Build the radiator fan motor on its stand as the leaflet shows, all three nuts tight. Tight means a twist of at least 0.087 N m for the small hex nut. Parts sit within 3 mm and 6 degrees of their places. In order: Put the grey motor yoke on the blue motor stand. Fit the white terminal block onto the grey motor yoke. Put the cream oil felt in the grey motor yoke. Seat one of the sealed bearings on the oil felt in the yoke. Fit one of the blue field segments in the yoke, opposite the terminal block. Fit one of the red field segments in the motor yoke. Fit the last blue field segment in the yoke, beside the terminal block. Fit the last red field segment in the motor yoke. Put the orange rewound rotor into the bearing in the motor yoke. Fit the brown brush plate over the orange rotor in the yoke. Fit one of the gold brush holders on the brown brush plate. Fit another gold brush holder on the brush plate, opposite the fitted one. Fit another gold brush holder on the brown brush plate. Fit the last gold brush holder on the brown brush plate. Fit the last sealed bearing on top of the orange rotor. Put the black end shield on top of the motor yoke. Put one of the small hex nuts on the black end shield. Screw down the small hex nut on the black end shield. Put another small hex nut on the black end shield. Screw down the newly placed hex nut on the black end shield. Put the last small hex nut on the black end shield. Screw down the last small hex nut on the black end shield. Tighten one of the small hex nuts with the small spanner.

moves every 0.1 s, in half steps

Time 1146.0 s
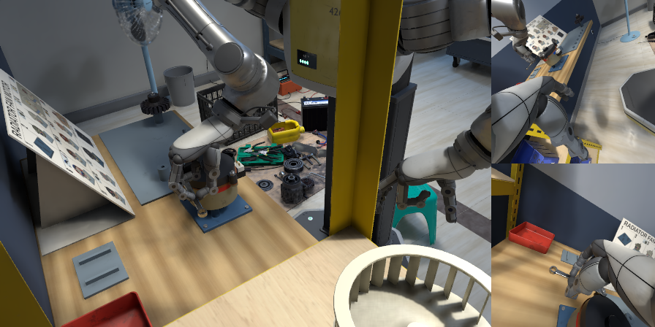C534 R471612392488598483406483470000t518543623i520560624m507549568r489547561e458523469 L571626389500600500595500468104t509510633i526388634m507388635r489457571e666537400

R499498502
R499498502500504500500
R496498501
R496498501500504500500
R496498501500506500500
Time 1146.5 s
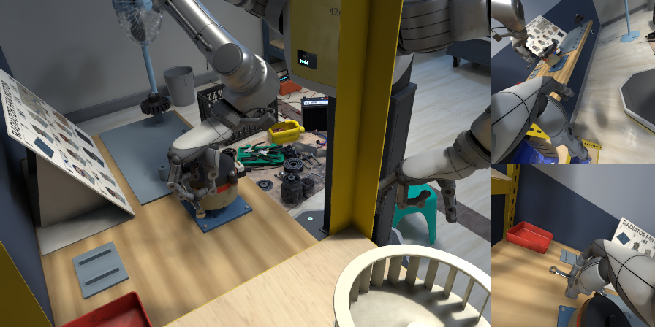C534 R471612391488598483405483472000t518543623i520560624m507549568r489547561e458524468 L571626389500600500595500468104t509510633i526388634m507388635r489457571e666537400

R496498501500506500500
R496496501500504500500
R496498501500504500500
R496498501500504500500
hold
